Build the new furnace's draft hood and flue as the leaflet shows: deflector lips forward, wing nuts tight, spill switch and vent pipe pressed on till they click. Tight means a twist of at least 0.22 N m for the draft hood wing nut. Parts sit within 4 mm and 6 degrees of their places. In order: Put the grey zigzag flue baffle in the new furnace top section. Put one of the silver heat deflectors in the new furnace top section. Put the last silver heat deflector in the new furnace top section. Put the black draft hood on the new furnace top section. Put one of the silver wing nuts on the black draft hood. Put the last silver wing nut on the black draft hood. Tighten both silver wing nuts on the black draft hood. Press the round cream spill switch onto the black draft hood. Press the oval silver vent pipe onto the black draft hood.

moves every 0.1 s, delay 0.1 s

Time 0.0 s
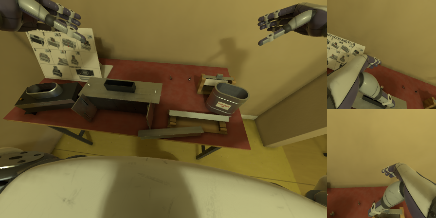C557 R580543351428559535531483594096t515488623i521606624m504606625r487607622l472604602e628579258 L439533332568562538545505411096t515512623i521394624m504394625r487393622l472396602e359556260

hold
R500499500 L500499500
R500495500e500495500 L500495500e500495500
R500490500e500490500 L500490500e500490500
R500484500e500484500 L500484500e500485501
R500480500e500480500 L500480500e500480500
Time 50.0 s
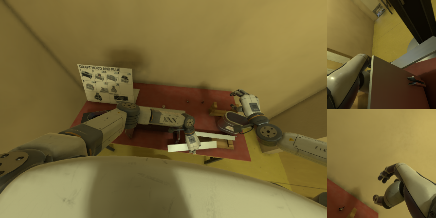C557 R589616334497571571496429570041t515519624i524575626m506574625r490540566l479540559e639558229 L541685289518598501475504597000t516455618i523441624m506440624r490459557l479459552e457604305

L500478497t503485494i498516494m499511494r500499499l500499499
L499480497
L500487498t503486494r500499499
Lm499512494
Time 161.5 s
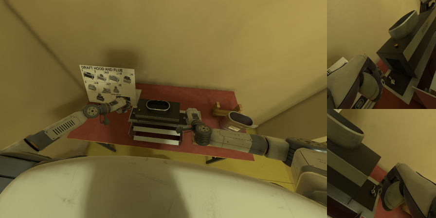C557 R532654329491592537501463593000t521544580i517548625m506543574r490540566l478539560e615598263 L444652340533592521437538432000t521456580i517452625m506456574r490460566l478461559e369592249

R494518500 L512523495
R499513500 L504518498
R501507501 L499509499
R501502508 L494502494
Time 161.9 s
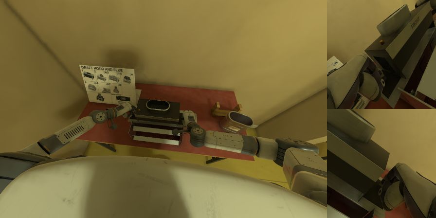C557 R529660329491592537501463593000t521544580i517548625m506543574r490540566l478539560e610602265 L449660338533592521437538432000t521456580i517452625m506456574r490460566l478461559e373598249

R502500515 L487500490
R506499516 L485499494
R511499509 L486500502
R517500501 L489500510
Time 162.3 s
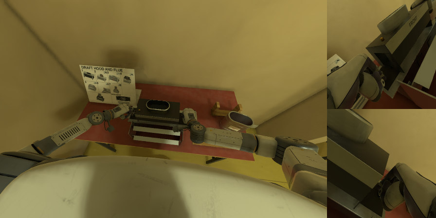C557 R530660334491592537501463593000t521544580i518546624m506543574r490540566l478539560e610602266 L444660336533592521437538432000t521456580i517452625m506456574r490460566l478461559e371596247

R520500495e514490492 L492500516
R519501492 L496500517
R518502491i499500500 L498500516
R516502495 L500500507
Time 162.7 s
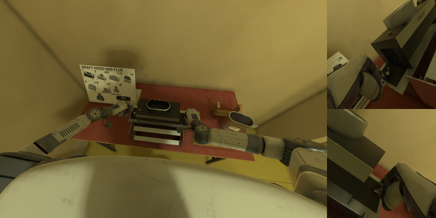C557 R534659332490592537500463593000t521544580i517552626m506543574r490540566l478539560e615599264 L442660341533592521437538432000t521456580i518454624m506456574r490460566l478461559e373598248

R515502499i500496499 L500499501
R515502498i500495499 L503499498
R513503493i500494498 L506499502
R511503487i500492498 L510499506
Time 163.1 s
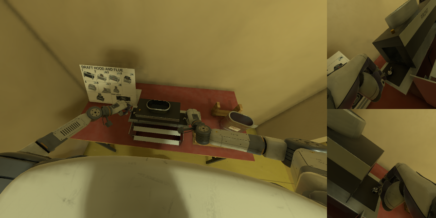C557 R535659332490592538500462593000t521544580i517557627m506543574r490540566l478539560e616598263 L441660343533592521437538432000t521456580i518454624m506456574r490460566l478461559e374599249

R509503484 L514499507e503501512
R507503482i500487496 L516499505i499496501e503501511
R505502483i501481495 L516499501
R505502486i502476494 L513499499
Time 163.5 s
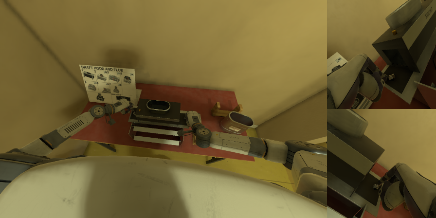C558 R535660328490592538500462593000t521544580i516568629m506543574r490540566l478539560e616599260 L445661345533592521437538432000t521456580i518456623m506456574r490460566l478461559e375599251

Ri503471493 Li499496502
Ri503469492 Li499495502
Ri503468491 Li499494502
Ri503472490 Li498490503
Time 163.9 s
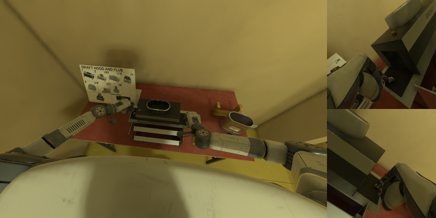C558 R534659327490592538500462592000t521544580i516561628m506543574r490540566l478539560e616600260 L446661345532592521437538432000t521456580i518457623m506456574r490460566l478461559e376600253

Ri503472490
Ri503469488 Li499492503
Ri503470488
R509505494i505469488 L502498496i498490503
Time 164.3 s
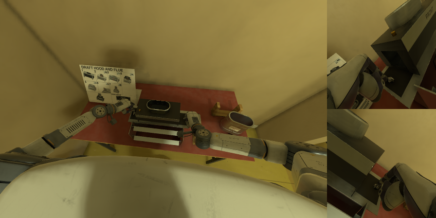C558 R534659327490592538500461592000t521544580i516560628m506543574r490540566l478539560e616599260 L446661345533592521437538432000t521457580i518457623m506456574r490460566l478461559e376600252

R514505498 L496499494i498487504
R516502500 L494495494i498489503
R516496498i507472488 L496488496i499492502
R515488495i507472487 L500481498i500502500
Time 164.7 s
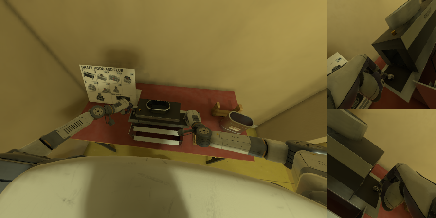C558 R535658329489592538499462593000t521544580i516552626m506543574r490540566l478539560e616599261 L444659344533592521437538432000t521456580i516445626m506456574r490460566l478461559e374598251

R514480494i508472487e510487500 L502477498i501506499
R522470494 L494472496
R530465494i502493497 L479468494i501505499
R527473502i499506503 L472474497
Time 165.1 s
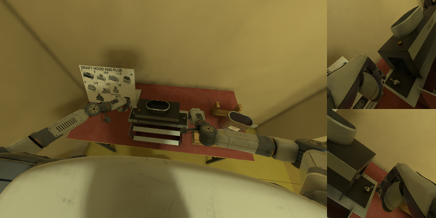C557 R540649329491592537501462593000t520542581i519538621m506543574r490540566l478539560e620592261 L439649344532592521437538432000t521456580i517452625m506456574r490460566l478461559e367590252

R514486504i498508503 L480487501
R503497503i499507503
Ri499505502
Ri500502501
